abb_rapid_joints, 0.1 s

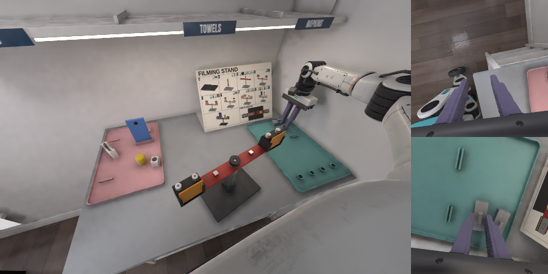R joints 91 64 -105 43 -80 81 -111, 470 -642 911, 0 0 -100, 100 -2 0, 22. L joints 97 84 -74 131 -74 106 -51, 300 340 1057, 0 0 -100, 98 -19 0, 45. Torso joints 388. Base. Head -25 45. Camera 144 -34 1360, 64 -30 -71, -42 -91 0
T_ROB_R: MoveAbsJ [91.5,64.2,-104.8,43.0,-79.7,81.4,-110.6], vmax, fine, tool0;
T_ROB_R: g_MoveTo 22.1;
T_ROB_L: MoveAbsJ [96.6,83.9,-73.6,131.4,-73.7,106.5,-50.7], vmax, fine, tool0;
T_ROB_L: g_MoveTo 45.5;
Set_torso [388.2];
Set_base [0.0,0.0,0.0];
Set_head [-24.9,45.0];

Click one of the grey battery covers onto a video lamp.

T_ROB_R: MoveAbsJ [91.0,64.1,-104.8,42.9,-79.5,80.9,-110.7], vmax, fine, tool0;
